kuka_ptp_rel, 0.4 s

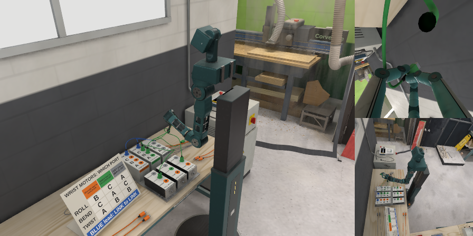R joints 2 -3 117 -43 -90 3, 499 -167 283, 79 -57 -22, 49 39 78, 15, tips 0 -18 153, -9 -5 138, -17 10 153. Torso joints 839. Base. Camera -713 1184 1252, 56 -67 -48, -78 -63 -2

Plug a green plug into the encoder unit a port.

PTP_REL {A1 1.87, A2 0.66, A3 -0.09, A4 0.82, A5 0.72, A6 -1.64}
GRIP(0.0)
